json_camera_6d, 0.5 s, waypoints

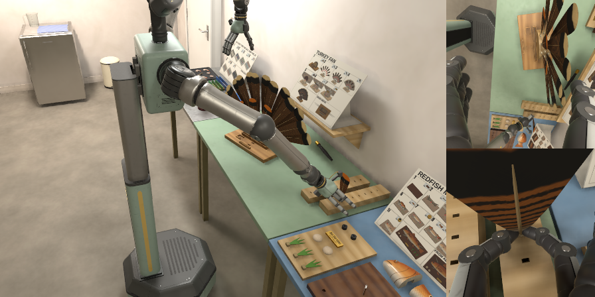R 531 221 1623, 72 49 50, 23 51 -83, 2, tips 0 -11 144, 23 92 137, 0 9 146, -23 94 136. L 81 -501 1798, -2 84 54, 89 -24 40, 126, tips 0 76 145, 23 -74 147, 0 -74 147, -23 -74 147. Base. Camera 1120, 1 -84 -54
{"right": {"position": [0.531, 0.221, 1.623], "rotation": [0.655, -0.712, -0.253, 0.230, 0.506, -0.831], "gripper": 0.002, "thumb": [0.000, -0.011, 0.144], "index": [0.023, 0.092, 0.137], "middle": [0.000, 0.009, 0.146], "ring": [-0.023, 0.094, 0.136]}, "left": {"position": [0.081, -0.501, 1.798], "rotation": [-0.461, -0.486, 0.742, 0.887, -0.237, 0.397], "gripper": 0.126, "thumb": [0.000, 0.076, 0.145], "index": [0.023, -0.074, 0.147], "middle": [0.000, -0.074, 0.147], "ring": [-0.023, -0.074, 0.147]}, "base": [0.000, 0.000, 0.000]}

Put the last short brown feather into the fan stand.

{"right": {"position": [0.531, 0.206, 1.613], "rotation": [0.655, -0.712, -0.253, 0.230, 0.506, -0.831], "gripper": 0.000, "thumb": [0.000, -0.008, 0.143], "index": [0.023, 0.090, 0.139], "middle": [0.000, 0.005, 0.145], "ring": [-0.023, 0.090, 0.139]}, "left": {"position": [0.081, -0.501, 1.797], "rotation": [-0.461, -0.485, 0.743, 0.887, -0.237, 0.396], "gripper": 0.126, "thumb": [0.000, 0.076, 0.145], "index": [0.023, -0.074, 0.147], "middle": [0.000, -0.074, 0.147], "ring": [-0.023, -0.074, 0.147]}, "base": [0.000, 0.000, 0.000]}
